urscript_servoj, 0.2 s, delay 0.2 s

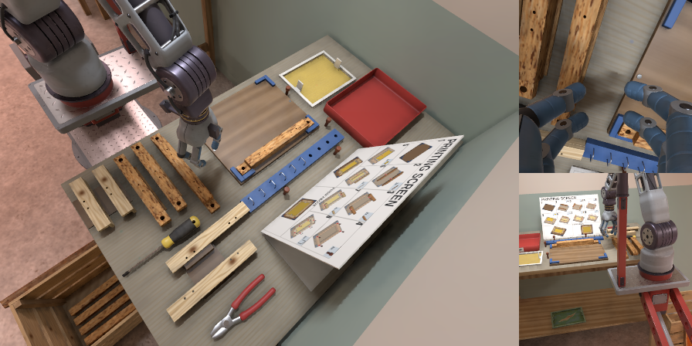R joints -17 20 122 0 38 -95, 722 135 920, 0 0 -100, -37 93 0, 39, tips 18 -28 146, 18 28 146, -18 28 146, -18 -28 146. Torso joints 380. Base. Camera 1036 -15 1505, -27 35 -90, 65 75 10
servoj([-0.3037, 0.3576, 2.1213, 0.0036, 0.6610, -1.6534])
rq_move(175)
set_thumb([0.018, -0.028, 0.146])
set_index([0.018, 0.028, 0.146])
set_middle([-0.018, 0.028, 0.146])
set_ring([-0.018, -0.028, 0.146])
set_torso([0.380])
set_base([0.000, 0.000, 0.0000])

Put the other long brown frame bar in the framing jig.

servoj([-0.2258, 0.3342, 2.2034, 0.0065, 0.6058, -1.4919])
set_middle([-0.018, 0.027, 0.146])
